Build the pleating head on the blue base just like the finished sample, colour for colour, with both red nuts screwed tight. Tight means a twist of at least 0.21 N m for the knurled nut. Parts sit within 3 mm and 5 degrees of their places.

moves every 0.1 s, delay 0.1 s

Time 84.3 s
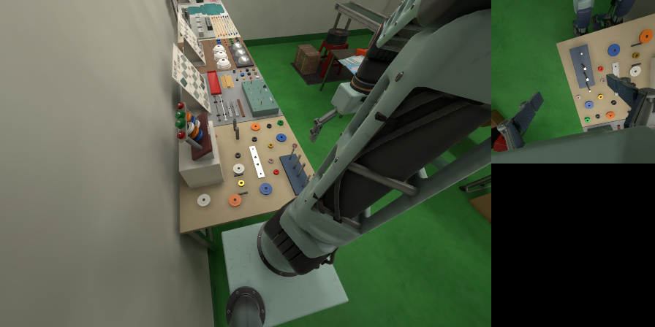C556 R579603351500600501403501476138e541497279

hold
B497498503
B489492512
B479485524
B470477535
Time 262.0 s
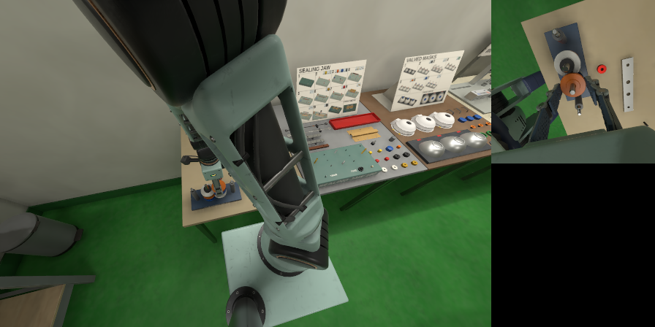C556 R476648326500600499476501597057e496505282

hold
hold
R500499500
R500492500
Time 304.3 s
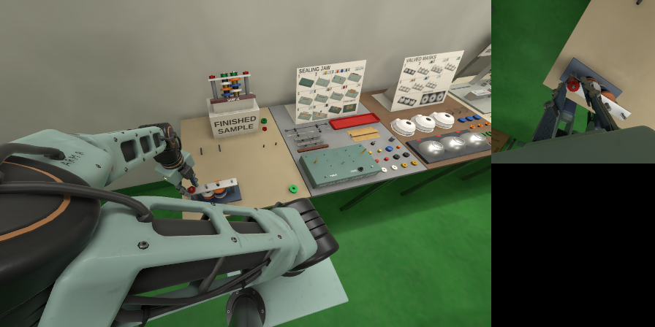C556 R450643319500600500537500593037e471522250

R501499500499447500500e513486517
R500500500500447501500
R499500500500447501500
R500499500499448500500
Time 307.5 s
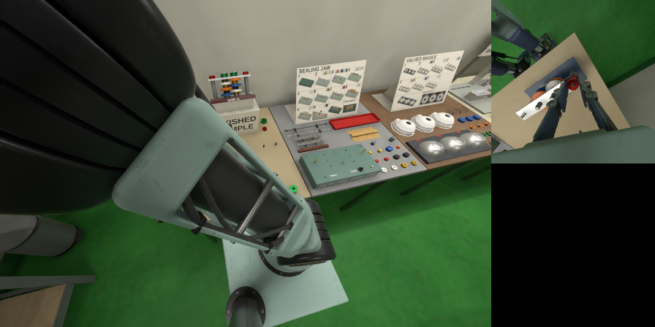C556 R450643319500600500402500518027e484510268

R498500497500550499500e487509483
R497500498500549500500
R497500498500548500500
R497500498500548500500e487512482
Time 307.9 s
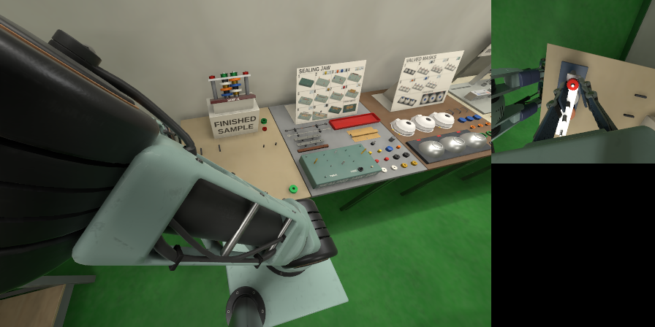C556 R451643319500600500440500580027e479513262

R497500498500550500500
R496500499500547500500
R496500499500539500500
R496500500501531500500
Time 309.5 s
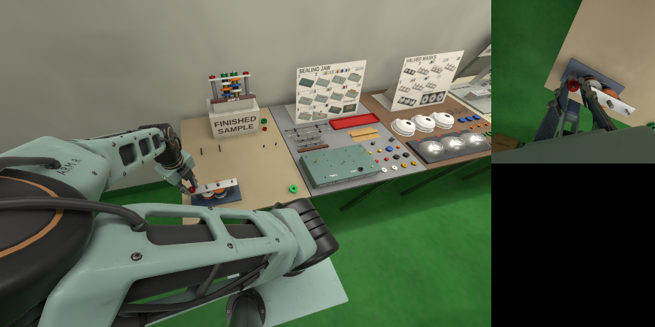C556 R450643319500600500556500583026e470523249

R500500500500497500500
hold
hold
R500500500500499500500
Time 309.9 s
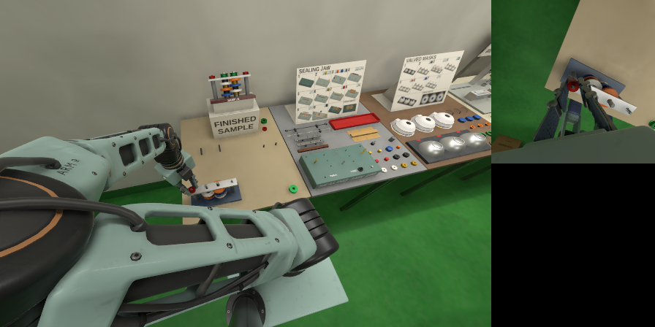C556 R450643319500600500556500583026e469524249

hold
R500500500500500500500
R500500500500503500500
R500500500500507500500
R500500500500509500500
R500500500500509500500
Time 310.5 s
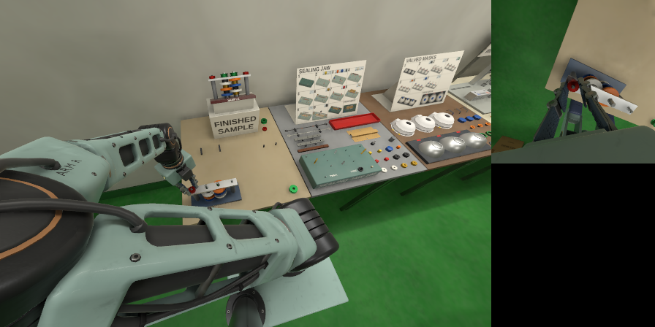C556 R450643319500600500558500581026e469524249

R500500500500509500500
R500500500500508500500
R500500500500505500500
hold
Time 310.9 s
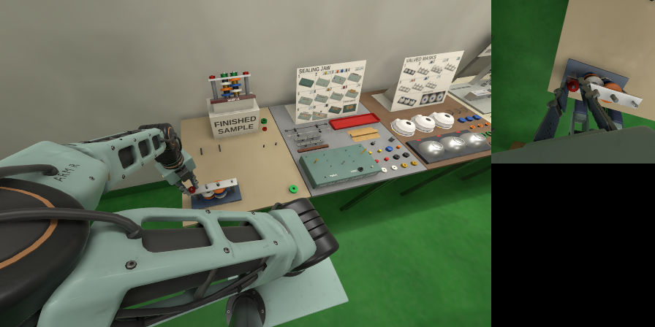C556 R450643319500600500569500573026e469525248

hold
R500500499500501500514
hold
hold
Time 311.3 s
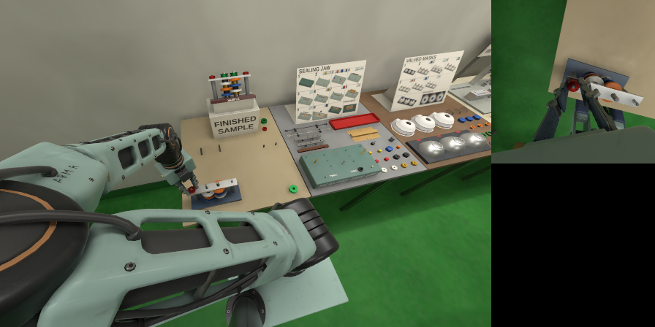C556 R450643319500600500570500572031e468525248

hold
hold
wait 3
R501492501
R503484503
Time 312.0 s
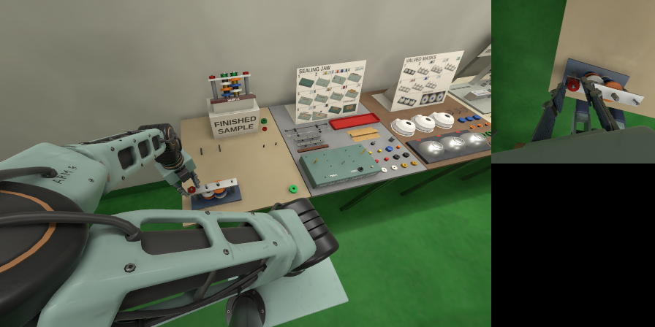C556 R450643319500600500570500571040e468525247

R511482510
R522485520
R532491529500500500500e503492521
R537497533501499501500e501493527
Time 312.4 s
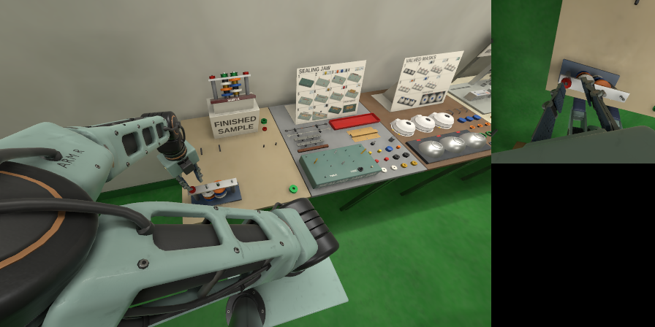C556 R456636324500600500570500571040e472521250

R540499536502498502500e504492533
R541500537502498502500
R541500536503499502500
R540500537503498502500
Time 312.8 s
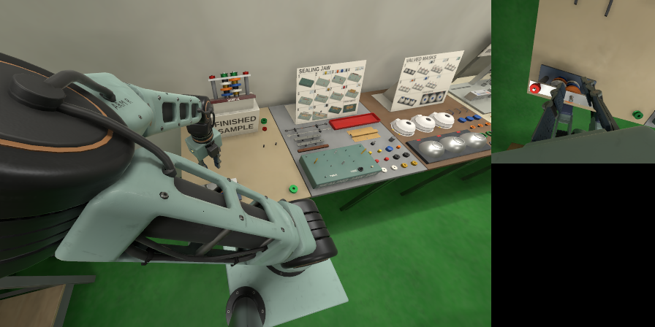C556 R472635340497600502568501573040e473517264

R540500536503498502500
R539500536503498502500
R540499537503498502500
R540499537503498502500e511503540
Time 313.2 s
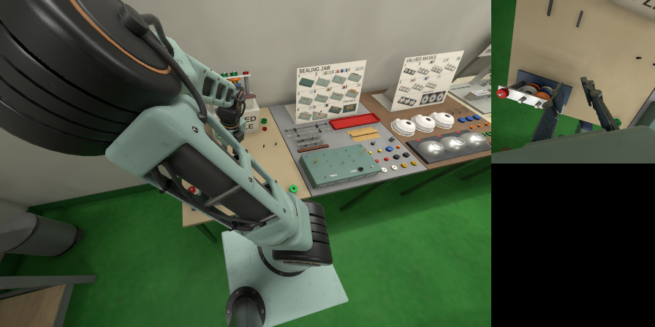C556 R491635356493600506566500575040e479515282

R540500537503499502500e512506540
R540500537503499502500e515507541
R541500537503498502500e518508540
R540500537503498502500e520510540
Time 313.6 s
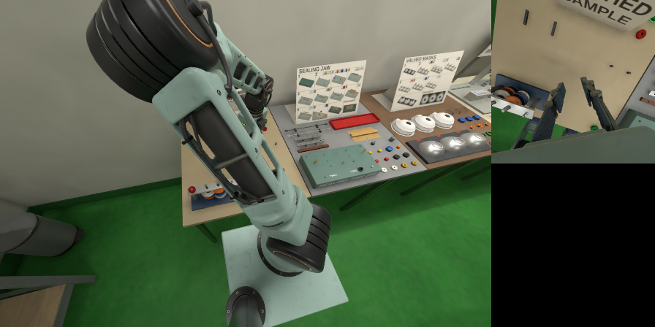C556 R508635373489599509564500577040e484517301

R538502540503498503500e520514541
R534505542503498503500
R527510545503498502500
R521514548503499502500
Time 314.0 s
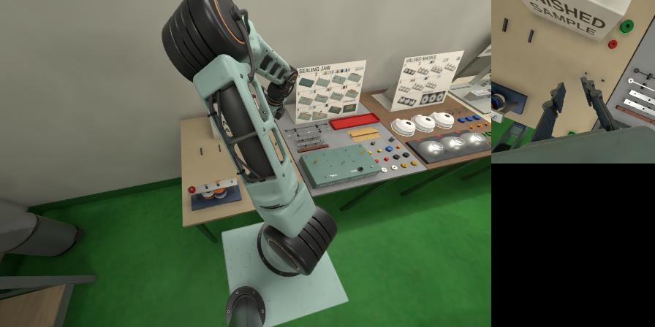C556 R523636388486598511562500579040e493524320

R514518550503499502500
R509520550503498502500
R506520550503499502500
R505520548503499502500e517537529
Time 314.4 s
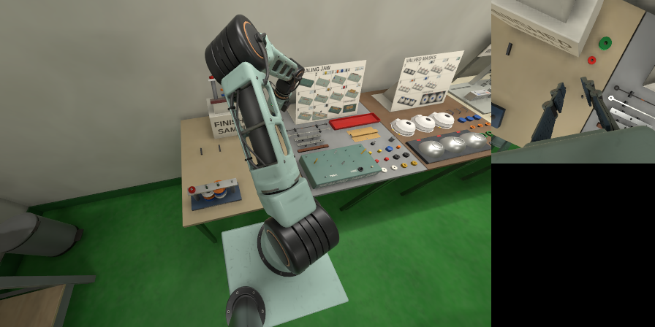C556 R532644412481597513559500581040e502537337

R504519540
R503517531
R501514520
R500512510
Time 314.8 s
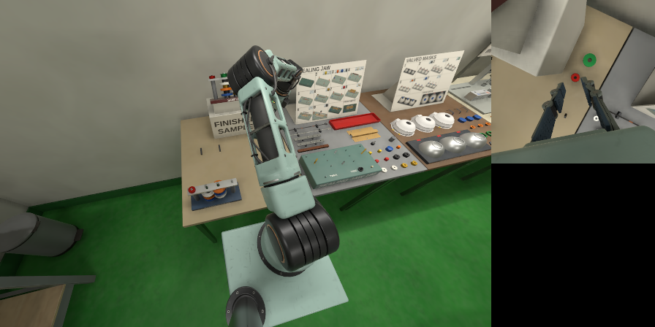C556 R534652430479597514558500581040e509552348

R499506504
hold
hold
hold
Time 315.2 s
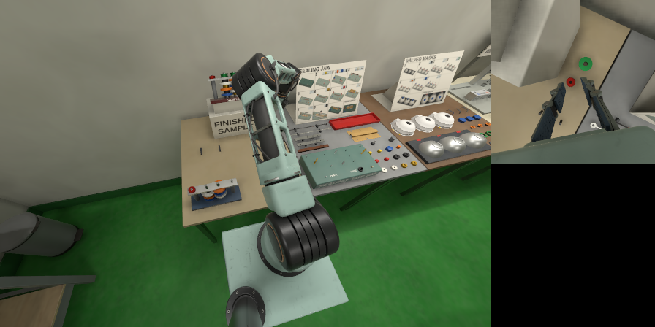C556 R534655432479597515558500581040e510555349

hold
R498506499
R495512498
R494518497
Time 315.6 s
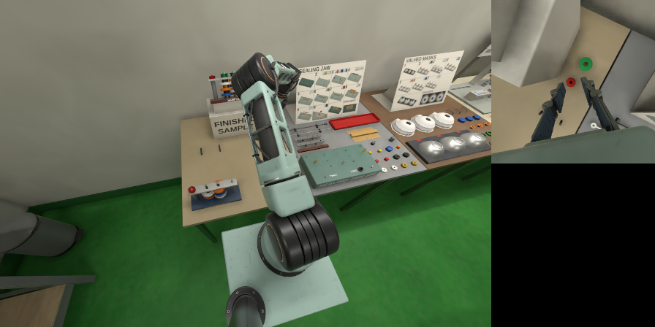C556 R534656432479597515558499581040e510555350

R494521496
R496521497
R499518499
R500512500
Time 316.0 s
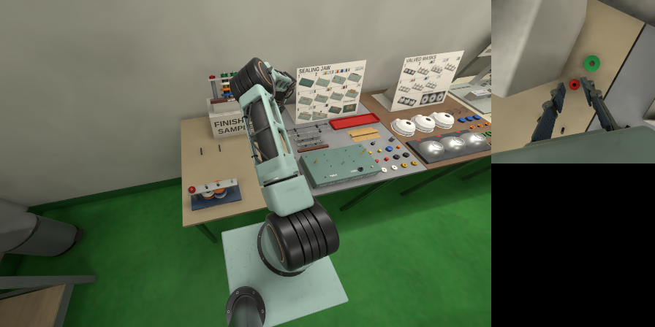C556 R532665431479597515558499581040e509558350

R500508500
hold
hold
hold
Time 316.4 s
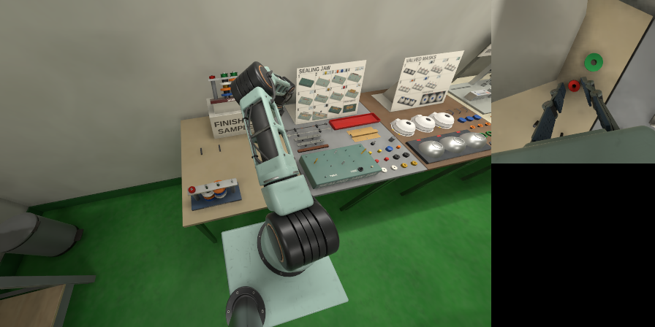C556 R532669431479597515558499581040e509560351

R500500500500500500476
hold
hold
hold
hold
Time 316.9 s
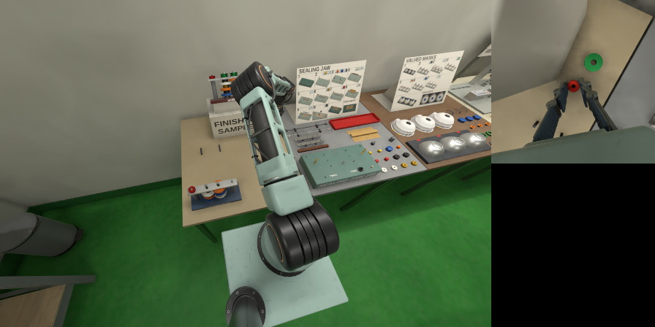C556 R532669431479597515558499581027e509560351

hold
R500499500
R500492499
R500483497e495491496
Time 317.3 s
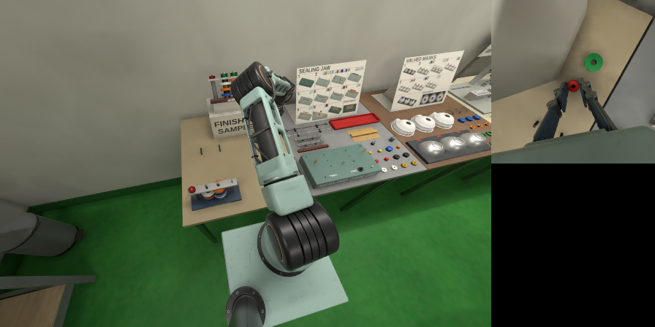C556 R532669431479597515558499581026e509560351

R499476491
R498473484500498500500
R499474477500496500500
R499476473499495500500
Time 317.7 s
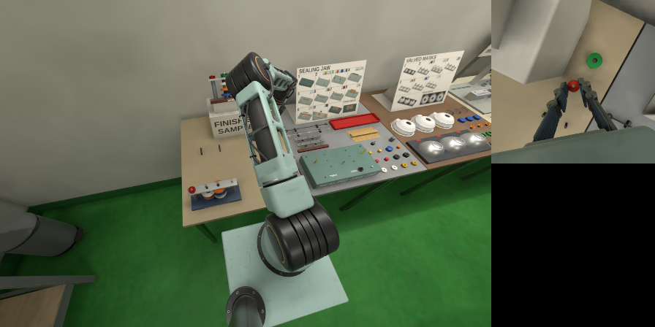C556 R531659427479597516557499582026e506552347

R499473466499491500500
R499470459499488500500e494466477
R498469455499487501500e495465474
R496470454498486501500
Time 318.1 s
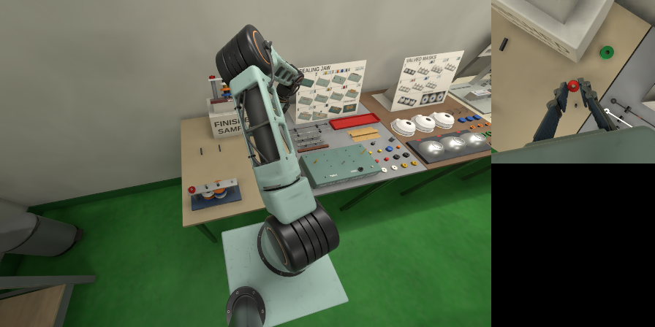C556 R531649414478597514549498587026e504538338

R493472452498486500500
R488478452499486500500
R482485452499486500500
R478491450498486500500
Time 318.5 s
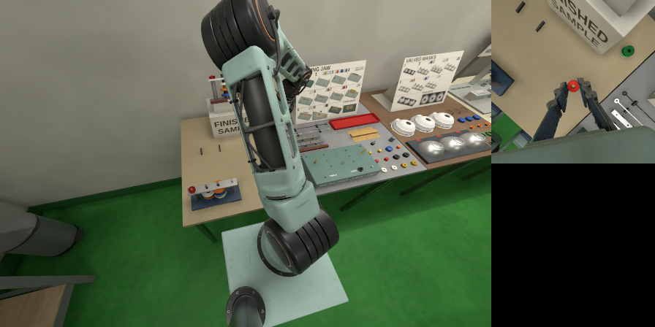C556 R528636391475596509528498596026e503522324

R474496451498486500500e495479466
R471499452499485500500e496481465
R471500453499485500500
R472500453499486500500
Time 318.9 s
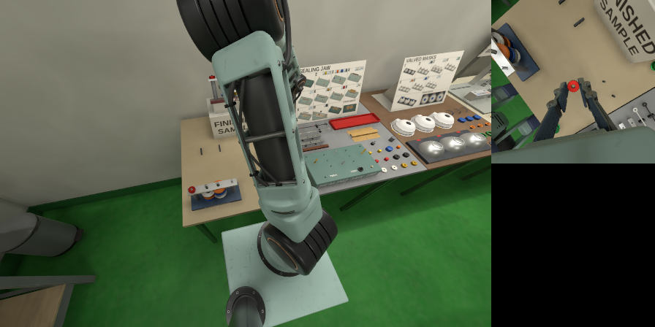C556 R517633370474597503507499600026e502511307

R471500453499486500500
R471499452499486500500
R473499455499488500500
R474500457499490500500
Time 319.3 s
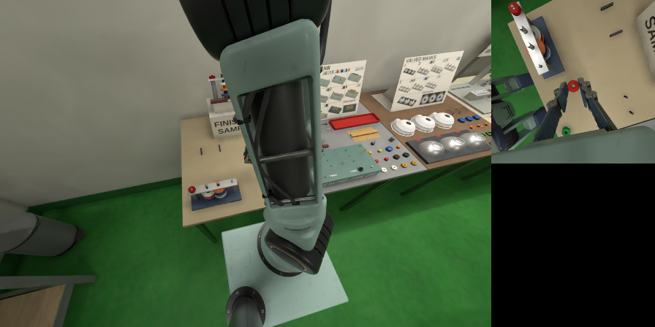C556 R505633349475597497486499599026e507503291

R477502462499493500500
R482503470
R489506482500499501500
R494507491
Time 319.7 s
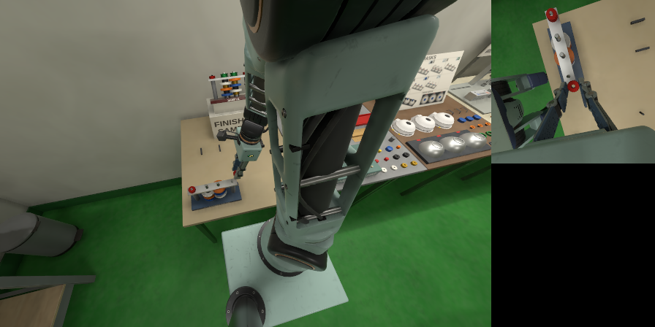C556 R495634332475597494476499597026e516498280

R498505497
hold
hold
hold
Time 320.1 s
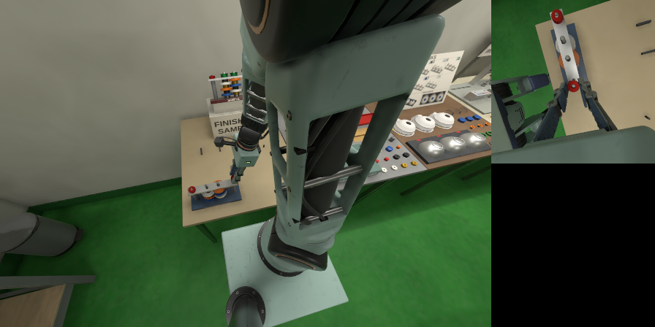C556 R494636330475597495476499597026e515498280

hold
R495501499
R490502499
R492504500
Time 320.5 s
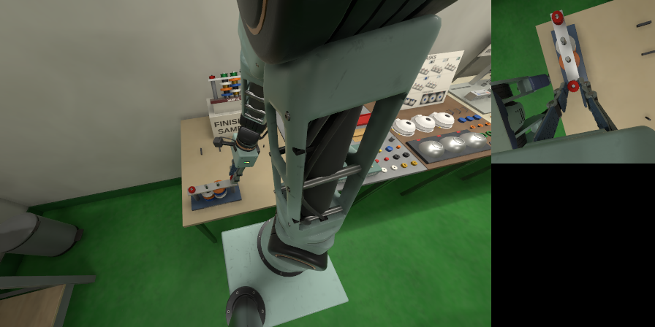C556 R492636329475597494476499597026e515499280

R497505500
R500506500
R500507500
R500507500e487504505
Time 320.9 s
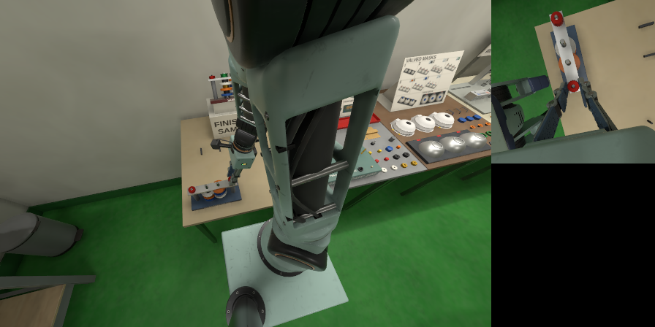C556 R491639329475597494476499597026e511500282

R500507500e487504505
R500505500e493503504
Re499501502
hold
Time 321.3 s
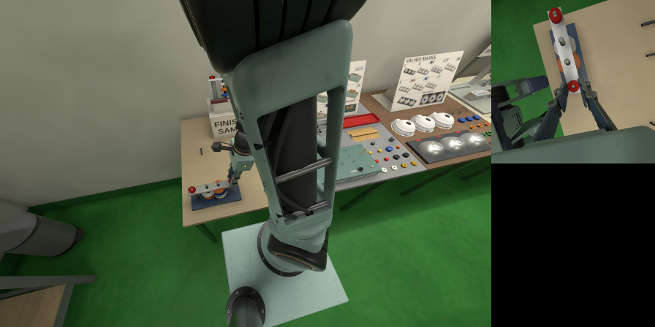C556 R491642329475597494476499597026e507501284

hold
R500500500500500500515
R500500500500500500512
hold
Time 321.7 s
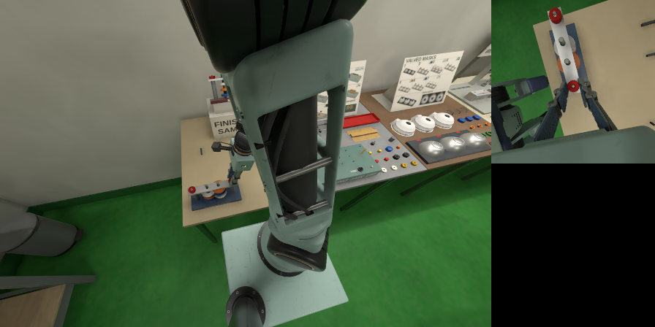C556 R491642329475597494476499597028e507501284

hold
hold
hold
R501500500500500496500
R501501499502500489500
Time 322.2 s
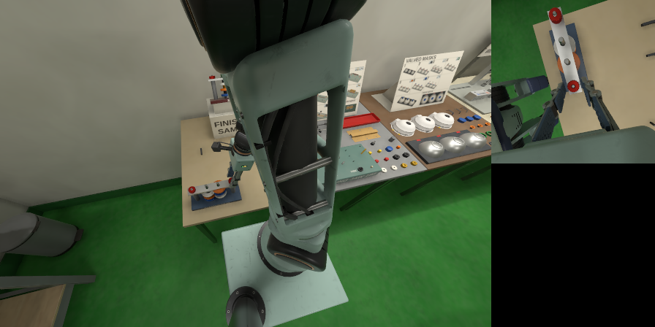C556 R491642329475597494476500597038e507501284

R500501499504500484500
R499501499504500483500
R499501500503500487500
hold
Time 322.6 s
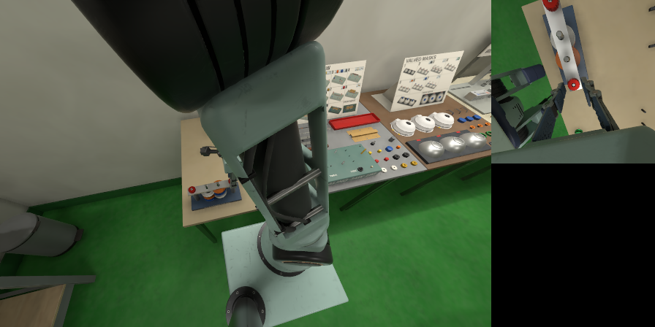C556 R490642329497600499475500597038e501502277

hold
R501499501500500500500
hold
R499500500
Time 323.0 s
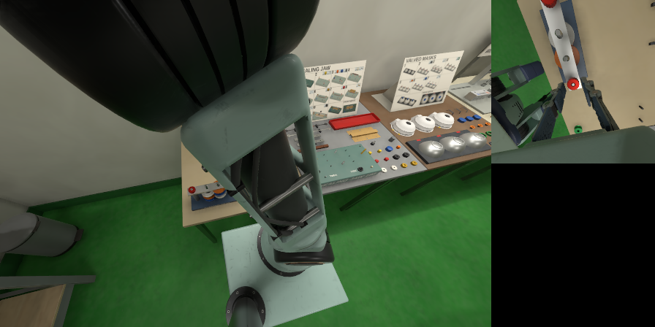C556 R490642329500600500475500597038e498503275

hold
R500500500500498500503
R500500500500492500503
R500500500500483500503
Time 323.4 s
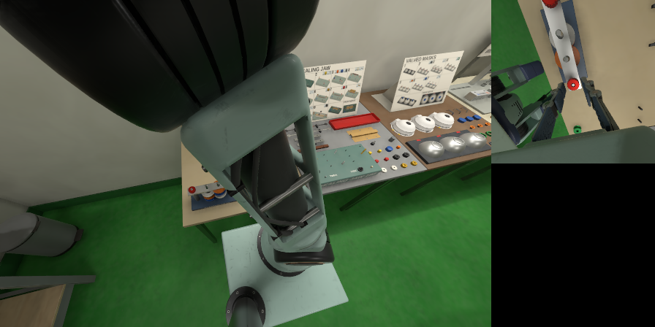C556 R490642329500600500473500596041e498503275

R500500500500469500495
R500500500500456500500
R500500500500450501500
R500500500500450501500
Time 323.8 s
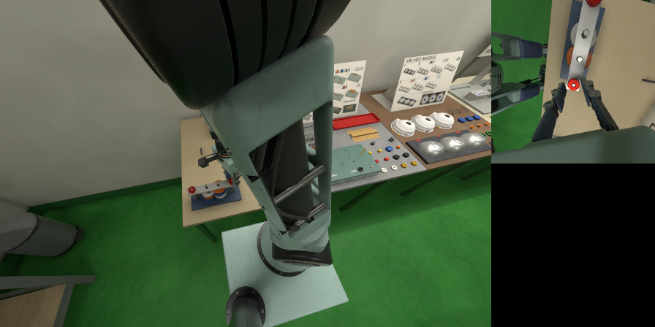C556 R490642329500600500428500569036e502502277

R500500500500449500500
R500500500499449500500
R500500500499450500500
R501500500500450501500e506499503
